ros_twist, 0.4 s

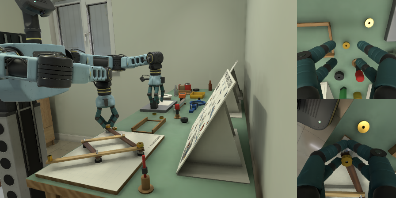R 352 18 36, 0 0 -100, 88 47 0, 0, tips 19 -4 131, 19 7 131, -19 17 131, -19 -16 130. L 536 261 91, -1 0 -100, 21 98 0, 36, tips 19 26 131, 19 -26 131, -19 -26 131, -19 26 131. Base. Camera 743 -838 326, -22 96 -20, 98 21 -5

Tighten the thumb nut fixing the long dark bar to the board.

right_twist: {linear: {x: 0.014, y: 0.003, z: 0.000}, angular: {x: -0.01, y: 0.00, z: -0.74}}
right_gripper: {position: 0.000}
right_thumb: {thumb_x: 0.000, thumb_y: 0.000, thumb_z: 0.000}
right_index: {index_x: 0.000, index_y: 0.000, index_z: 0.000}
right_middle: {middle_x: 0.000, middle_y: 0.000, middle_z: 0.000}
right_ring: {ring_x: 0.000, ring_y: 0.000, ring_z: 0.000}
left_twist: {linear: {x: 0.000, y: 0.000, z: 0.000}, angular: {x: 0.00, y: 0.00, z: 0.00}}
left_gripper: {position: 0.036}
left_thumb: {thumb_x: 0.000, thumb_y: 0.000, thumb_z: 0.000}
left_index: {index_x: 0.000, index_y: 0.000, index_z: 0.000}
left_middle: {middle_x: 0.000, middle_y: 0.000, middle_z: 0.000}
left_ring: {ring_x: 0.000, ring_y: 0.000, ring_z: 0.000}
cmd_vel: {linear: {x: 0.000, y: 0.000}, angular: {z: 0.000}}
